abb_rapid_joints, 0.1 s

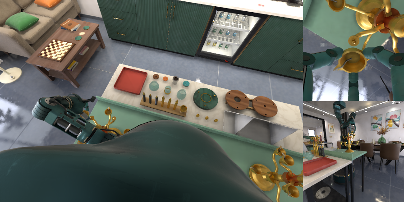R joints -78 28 92 -39 -103 -121, 238 435 1064, 0 1 -100, -100 -9 0, 40, tips 0 -28 152, 23 13 152, -25 15 153. Torso joints 844. Base. Camera 91 19 1719, 44 13 -89, 28 -96 0
MoveAbsJ [-78.4,28.0,92.2,-39.2,-102.8,-121.3], vmax, fine, tool0;
g_MoveTo 39.5;
Set_thumb [0.0,-28.3,152.0];
Set_index [23.2,13.4,152.0];
Set_middle [-25.2,14.6,152.7];
Set_torso [844.3];
Set_base [0.0,0.0,0.0];

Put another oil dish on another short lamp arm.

MoveAbsJ [-78.6,27.2,90.9,-39.0,-101.3,-119.6], vmax, fine, tool0;
g_MoveTo 24.7;
Set_thumb [-1.0,-15.3,147.0];
Set_index [8.2,7.4,146.0];
Set_middle [-8.2,1.6,144.5];
